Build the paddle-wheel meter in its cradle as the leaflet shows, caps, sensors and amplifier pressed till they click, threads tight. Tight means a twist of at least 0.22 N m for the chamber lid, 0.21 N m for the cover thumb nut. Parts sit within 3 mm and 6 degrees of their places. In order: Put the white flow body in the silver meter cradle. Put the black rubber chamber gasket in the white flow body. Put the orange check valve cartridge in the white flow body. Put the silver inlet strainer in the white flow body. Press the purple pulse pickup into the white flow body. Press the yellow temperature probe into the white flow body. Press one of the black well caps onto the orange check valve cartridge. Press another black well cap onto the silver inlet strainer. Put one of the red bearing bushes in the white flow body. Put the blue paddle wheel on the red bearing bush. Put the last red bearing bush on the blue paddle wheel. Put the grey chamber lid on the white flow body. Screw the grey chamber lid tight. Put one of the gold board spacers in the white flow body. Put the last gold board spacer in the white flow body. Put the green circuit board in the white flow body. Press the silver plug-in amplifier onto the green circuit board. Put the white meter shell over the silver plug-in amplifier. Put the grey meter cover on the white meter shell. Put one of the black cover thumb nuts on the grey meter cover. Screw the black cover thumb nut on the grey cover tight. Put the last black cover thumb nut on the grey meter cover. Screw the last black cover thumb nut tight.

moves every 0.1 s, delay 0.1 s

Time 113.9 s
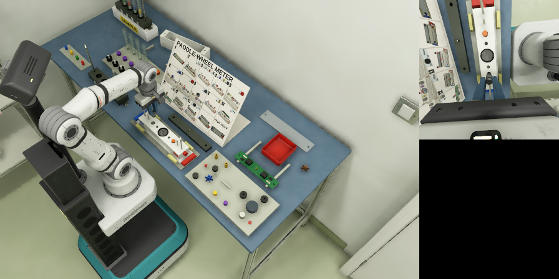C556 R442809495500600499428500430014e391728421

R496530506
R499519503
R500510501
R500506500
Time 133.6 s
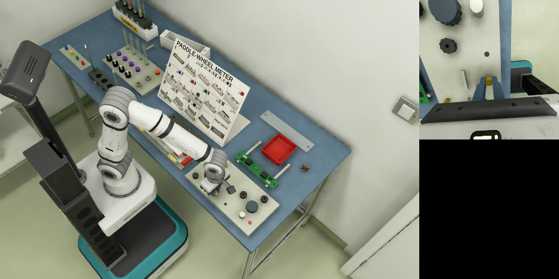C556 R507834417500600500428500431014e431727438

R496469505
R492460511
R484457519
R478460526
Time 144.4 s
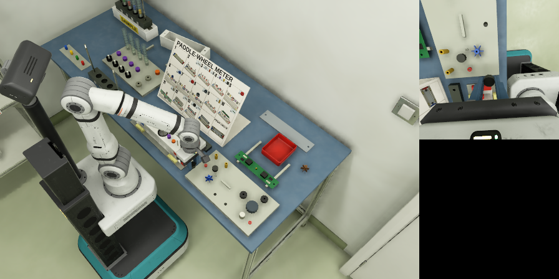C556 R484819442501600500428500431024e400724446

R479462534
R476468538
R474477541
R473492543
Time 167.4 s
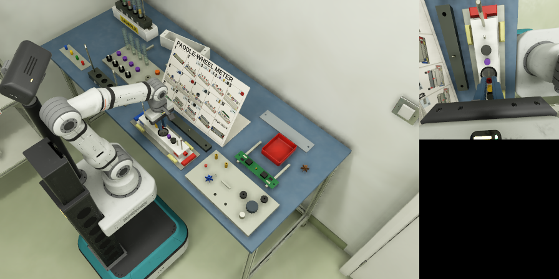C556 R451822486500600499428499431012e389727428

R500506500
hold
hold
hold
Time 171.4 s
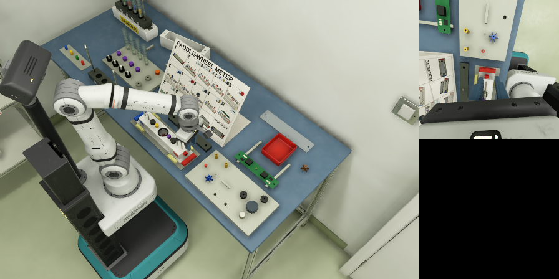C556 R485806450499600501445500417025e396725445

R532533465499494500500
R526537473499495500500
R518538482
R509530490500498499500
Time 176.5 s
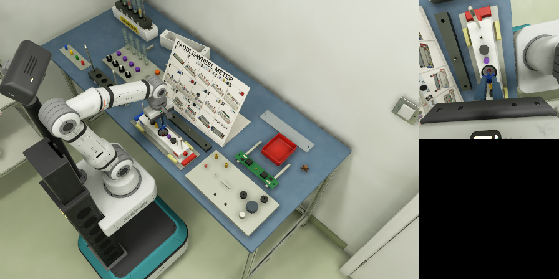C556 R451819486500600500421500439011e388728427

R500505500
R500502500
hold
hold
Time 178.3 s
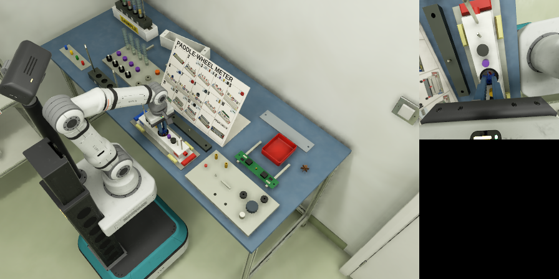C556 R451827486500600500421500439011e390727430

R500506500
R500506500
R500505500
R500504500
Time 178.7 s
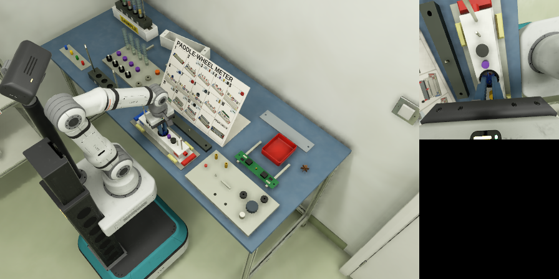C556 R451830486500600500421500439011e391726431

hold
R500501500
hold
hold
R500500500500500500509
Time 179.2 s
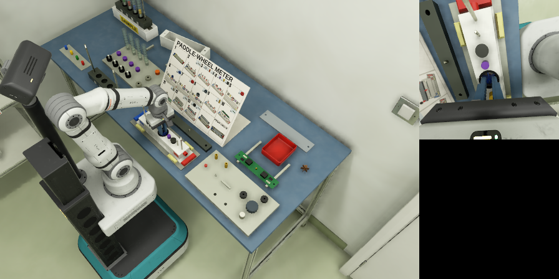C556 R451831486500600500421500439011e392726431

hold
hold
hold
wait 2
R500493500
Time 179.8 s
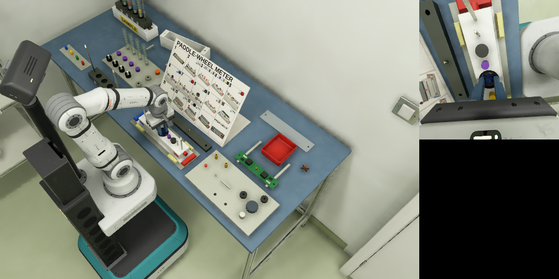C556 R451831486500600500421500439020e392726431

R501483500
R503470497
R508460493500499500500
R516457486
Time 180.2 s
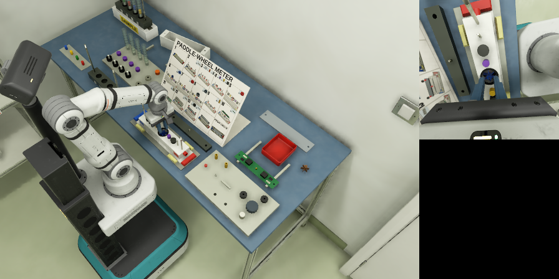C556 R452824486500600500421500439020e389727429

R524460480499498500505
R532468474499498500500
R536475470499498500500
R540485467500498500500
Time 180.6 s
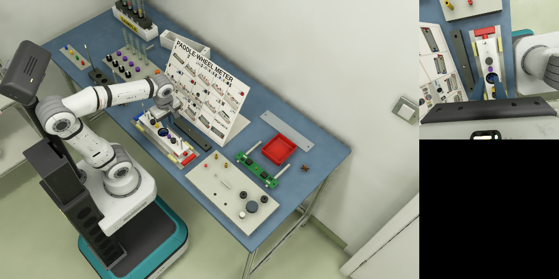C556 R461808479500600500423500437023e384728431

R541492465499497500500
R542501465499497500500
R542508465499497500500
R541518467
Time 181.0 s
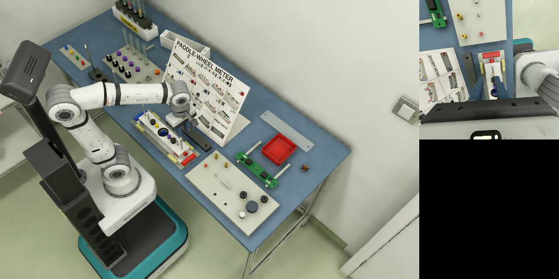C556 R477804465500600500425500434025e390726440

R537526469499498500500
R532535473499497499500
R526541478
R517542486
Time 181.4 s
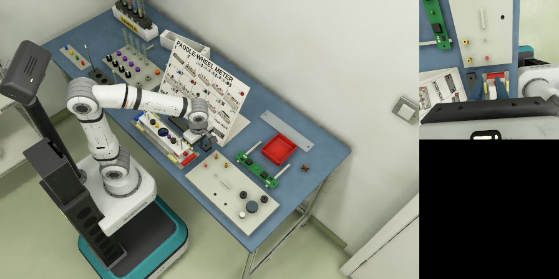C556 R492813453499600500427500432025e405724445

R510537492
R504527497500499500500
R502517499
R501510499
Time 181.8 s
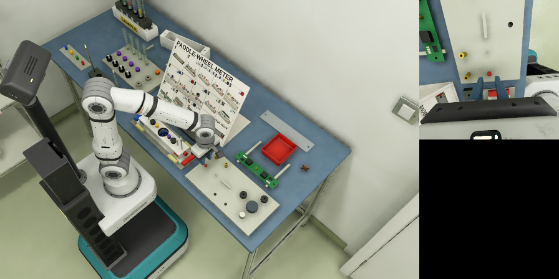C556 R497828449500600500428500431025e416724446

R500505499
R500502500
hold
hold
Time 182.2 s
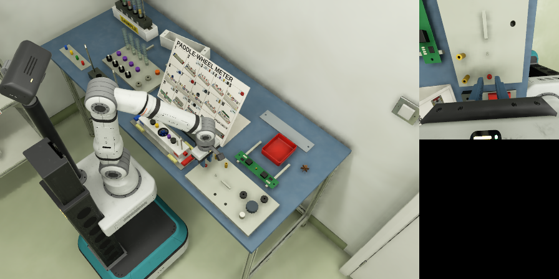C556 R498831449500600500428500431025e418724446

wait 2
R500507500
R500513499
R500513499
R500509500
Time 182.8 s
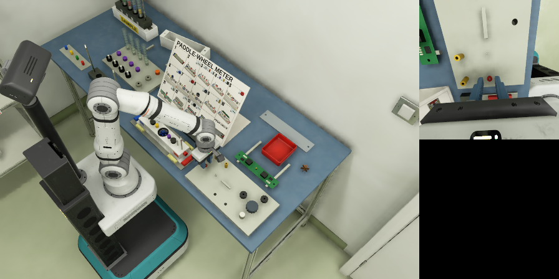C556 R498834448500600500428500431025e419725446

hold
hold
hold
R500500500500500500484
R500500500
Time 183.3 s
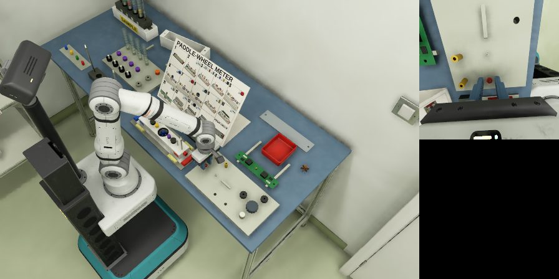C556 R497836448500600500428500431025e421725446

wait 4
R500500500500500500497
R500500500500500500497
hold
hold
R500494500
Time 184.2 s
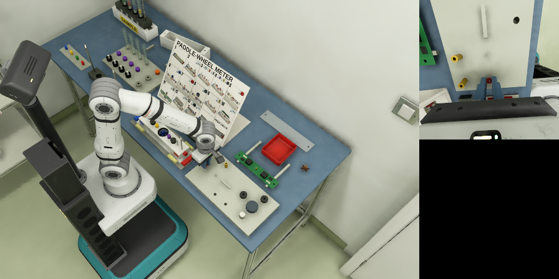C556 R497836448500600500428500431012e421725446

R500486500
R499476501
R497469502
R492459506
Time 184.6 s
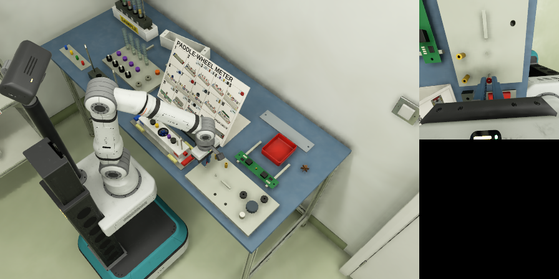C556 R497829449500600500428500431012e418724446

R486453511
R478453518
R471460524500500500500
R464470530
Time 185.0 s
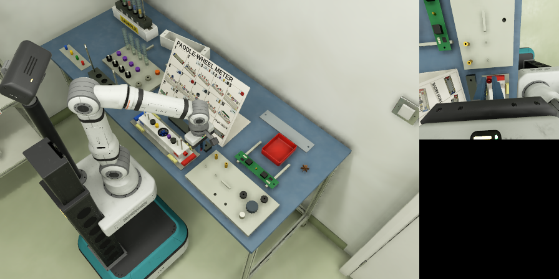C556 R491810454500600500428500431012e404724445

R460480533
R458491535
R457499536
R457508536
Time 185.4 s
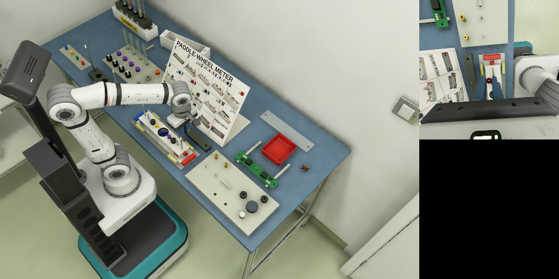C556 R474803468500600499428500431012e389726440

R458515535
R462525533
R466532530
R474537523
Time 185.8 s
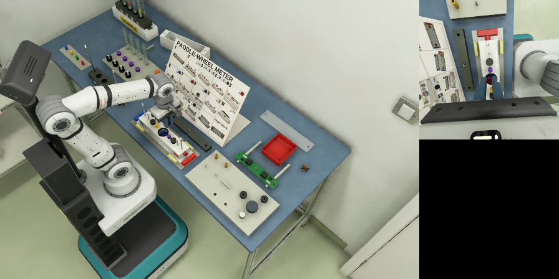C556 R458810481500600499428500431012e384728430

R483537515501500500500
R491529508
R496519503
R499510501
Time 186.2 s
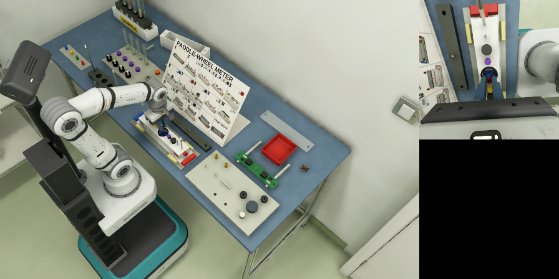C556 R451823486501600499428500431012e389727428

R500506500
hold
hold
R500500500
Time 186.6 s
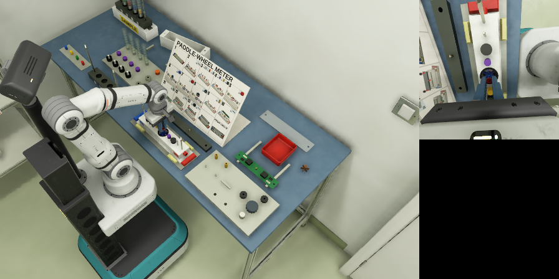C556 R451826486500600500428500431012e390727429

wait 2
R500501500
R500503500
R500505500
R500506500
R500506500
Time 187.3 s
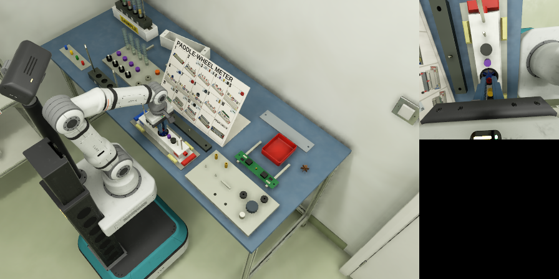C556 R451827486500600500428500431012e390727429

R500506500
R500506500
hold
R500501500
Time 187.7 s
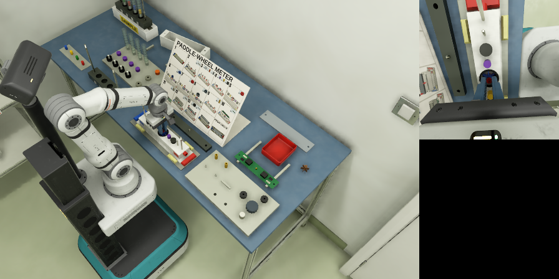C556 R451829486500600500428500431012e391726430

hold
hold
R500501500500500500508
hold
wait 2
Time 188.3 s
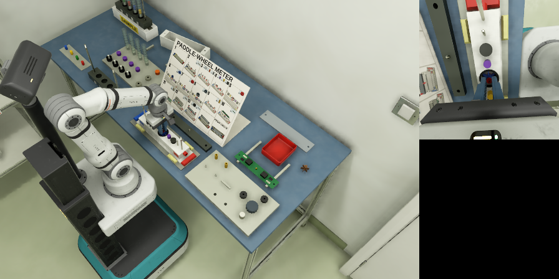C556 R451829486500600500428500431015e391726431

hold
hold
R500491500
R501482499
R504468496
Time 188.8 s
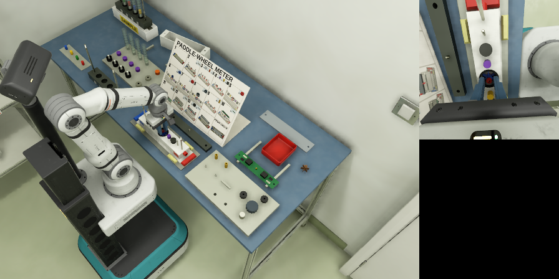C556 R451829486500600500428500431020e391726430

R509459492
R518457483
R527463475500499500536
R534472468
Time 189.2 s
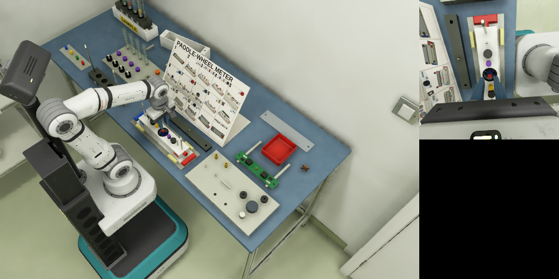C556 R455814483500600500428501431020e385728428

R538480464499499500500
R541488461
R542494461499499500500
R543498461499499500500
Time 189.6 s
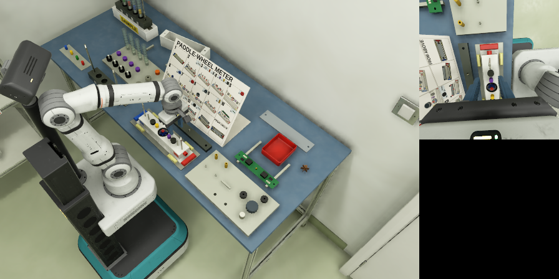C556 R470804469500600501429500430045e385727437

R543501460499499500500
R543504460499499500500
R542507460499498499500
R542509461
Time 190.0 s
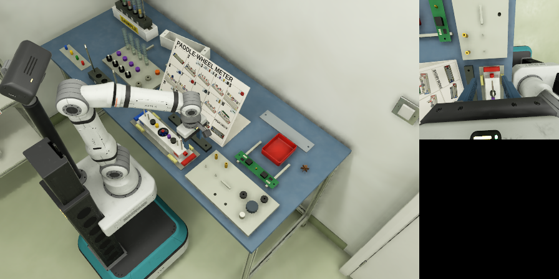C556 R487804453499600501430500429056e397724444

R542510461
R542511461499499500500
R542513461
R542515461500499500500
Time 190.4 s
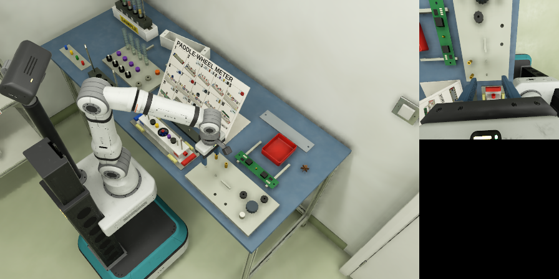C556 R504807438500600500431500427056e415724445

R541516462500499499500
R541517462499498499500
R540519463
R540522463
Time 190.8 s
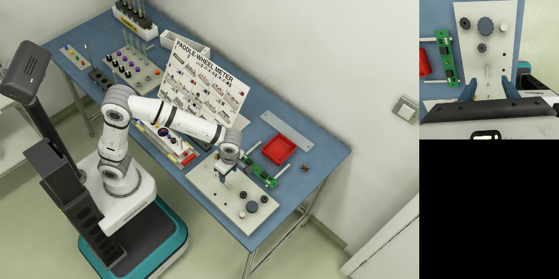C556 R521813422500600500433500426056e434728440

R539523464500499500500
R535523468
R529523473
R519518482
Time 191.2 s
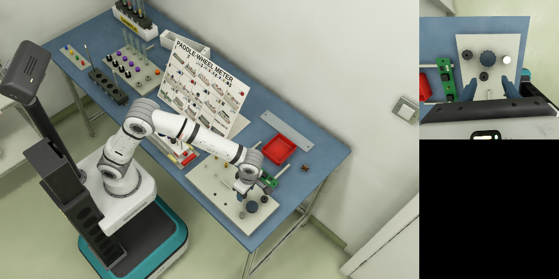C556 R537822408499600501434500425056e452735432

R511513490
R505508497499499499500
R502506499
hold
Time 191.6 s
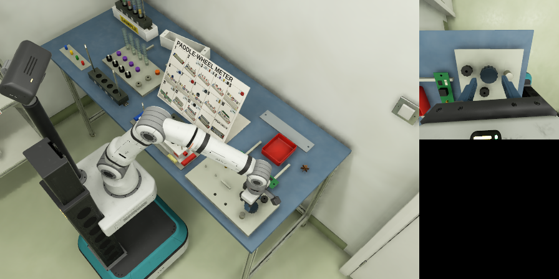C556 R542828403500600500434500425056e458739429

hold
hold
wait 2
R500506500
R499512500
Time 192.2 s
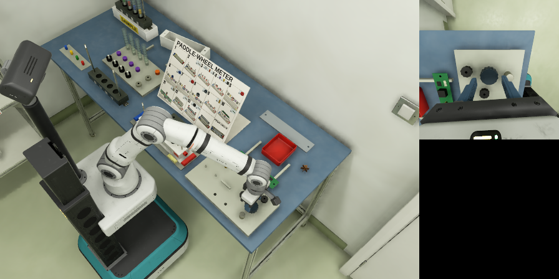C556 R542828403500600500434500425056e458740429

R500513500
R500508500
R500504500
hold
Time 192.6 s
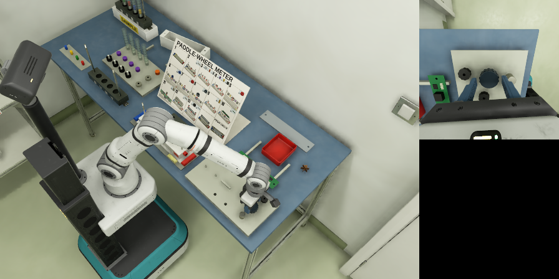C556 R542833403500600500434500425056e460740429

hold
R500500500500500500483
hold
hold
hold
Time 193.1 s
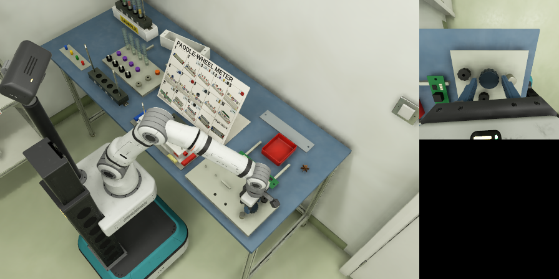C556 R542833403500600500434500425051e460740429

hold
hold
hold
R500500500500500500495
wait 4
R499493501
R497486502500499500500
R489476510500496500500
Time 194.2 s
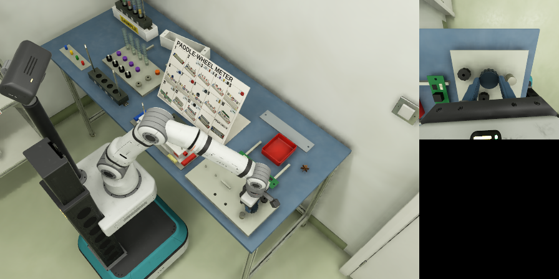C556 R542832403500600500434500425043e459740429

R480471518500492500500
R472469527500489500500
R467471531500487500500
R464474533501486501500
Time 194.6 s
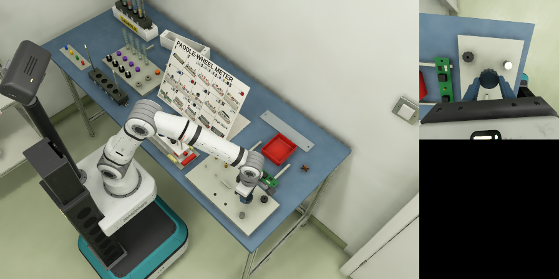C556 R535822410501600499442500419043e450734433

R463475534501486501500
R463478535500487501500
R462479536500488501500
R461481536501489501500
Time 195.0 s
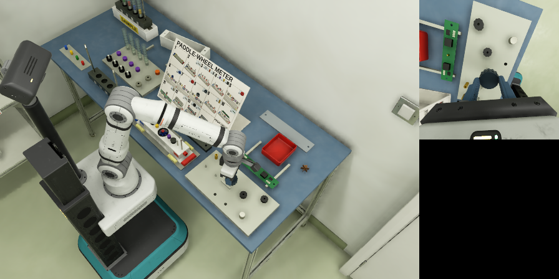C556 R520811423500600499459500409043e432727440

R461482536501490500500
R461484537500490500500
R461485537500490501500
R461487537501489501500
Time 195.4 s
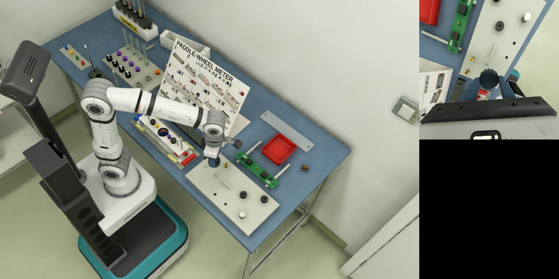C556 R504804438501600499473500404043e413724445

R460488537501488501500
R460490538501487500500
R460492538501485500500
R460495538501483501500
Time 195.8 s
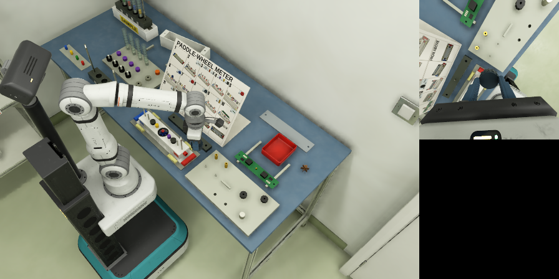C556 R487799453500600500490500401043e396725444

R460497538500482501500
R462501537500482501500
R464504535501482500500
R466509532501481501500
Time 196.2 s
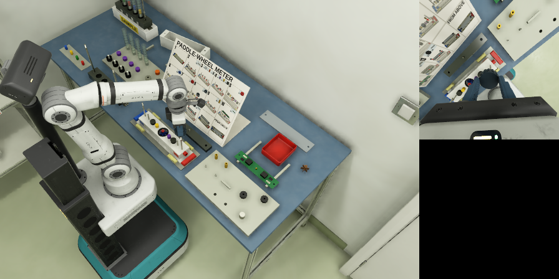C556 R471798468500600499515499401043e384727437

R468514531501481501500
R471523530501482501500
R473531527501484500500
R480536520501489500500
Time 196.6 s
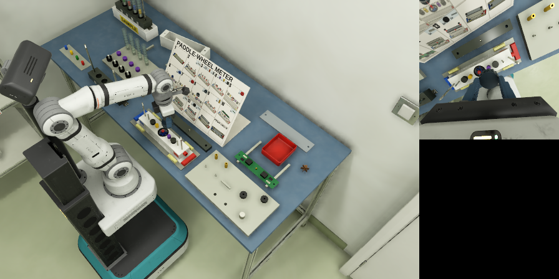C556 R457804481500600500540499408043e383728428

R488536512501494501500
R495528506
R498518503
R500509501
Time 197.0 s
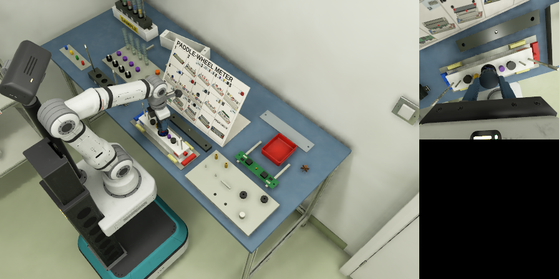C556 R451818486499600500550500413043e387728427

R500505501
hold
R500500500
hold
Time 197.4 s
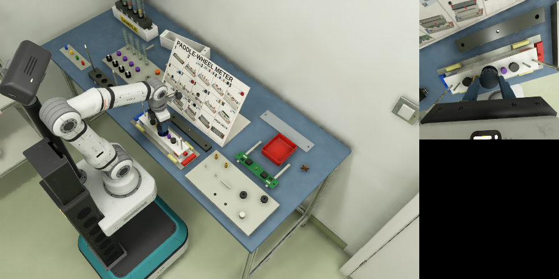C556 R451821487500600500550501413043e388727428

hold
R500500500
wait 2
R500501500
R500503500
R500505500
R500506499
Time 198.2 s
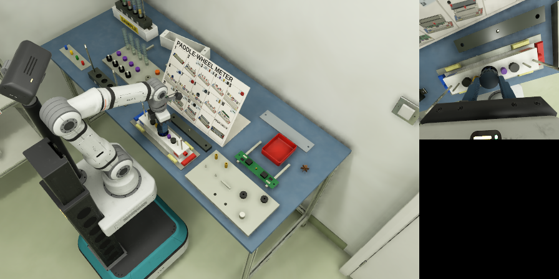C556 R451822487500600500550501413043e388727428

R501506499
R500506500
R500506500
R500506500
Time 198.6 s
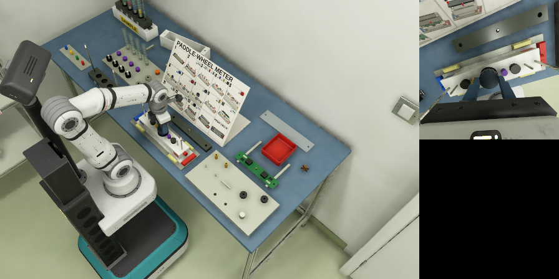C556 R451824486500600500550501413043e389727429

R500506500
R500504500
R500502500
hold
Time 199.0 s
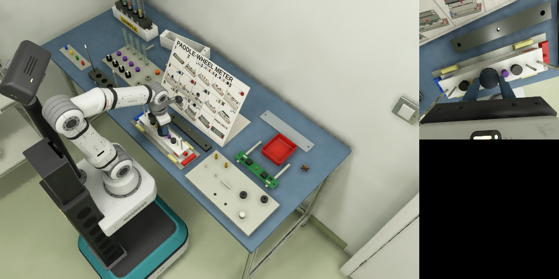C556 R451826486500600500550501413043e390727430

hold
R501501500500523499500
R501500500500546499500
R501500500500557500500
R501500500500558500500
